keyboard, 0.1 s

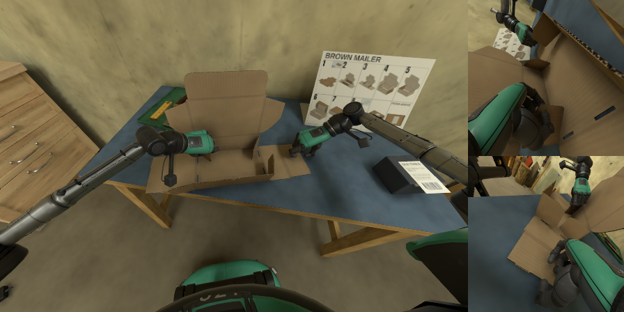R 266 472 384, -10 99 -1, -99 -10 -13, 19, tips 16 23 106, 17 71 106, 6 44 72, -10 40 64, -21 39 58. L -93 438 372, -3 87 49, -97 9 -22, 0, tips 20 -41 101, 18 -58 108, 7 -45 61, -10 -43 56, -22 -42 51. Base. Head -9 43. Camera 1278, 2 77 63, 100 -2 0

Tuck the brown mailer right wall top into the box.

R> d1 z9
